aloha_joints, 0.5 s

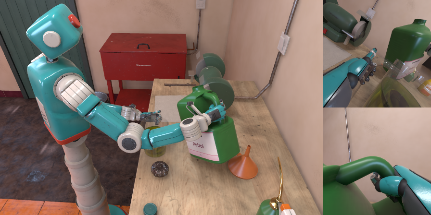R joints 28 36 35 69 87 -40 -8, 426 -425 1171, 87 44 -21, 48 -72 50, 0, tips 24 43 67, 13 23 47, 4 22 47, -6 19 44, -14 19 43. L joints 24 -10 -47 56 129 -22 -32, 316 -198 1001, -19 -98 0, -98 19 0, 0, tips 43 -63 53, 15 -40 60, 3 -41 63, -8 -38 60, -20 -39 57. Torso joints 491. Camera -166 -793 1657, 52 61 -60, 75 -66 -1
[0.412, -0.181, -0.816, 0.985, 2.257, -0.382, -0.563, 0.00, 0.043, -0.063, 0.053, 0.015, -0.040, 0.060, 0.003, -0.041, 0.063, -0.008, -0.038, 0.060, -0.020, -0.039, 0.057, 0.494, 0.634, 0.615, 1.202, 1.527, -0.698, -0.141, 0.00, 0.024, 0.043, 0.067, 0.013, 0.023, 0.047, 0.004, 0.022, 0.047, -0.006, 0.019, 0.044, -0.014, 0.019, 0.043, 0.491]

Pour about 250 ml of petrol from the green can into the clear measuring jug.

[0.411, -0.180, -0.818, 0.988, 2.255, -0.378, -0.562, 0.00, 0.043, -0.064, 0.052, 0.015, -0.036, 0.055, 0.003, -0.032, 0.048, -0.008, -0.035, 0.055, -0.020, -0.039, 0.057, 0.492, 0.640, 0.609, 1.207, 1.516, -0.697, -0.121, 0.00, 0.022, 0.047, 0.065, 0.015, 0.030, 0.035, 0.004, 0.029, 0.037, -0.008, 0.028, 0.035, -0.015, 0.027, 0.029, 0.491]
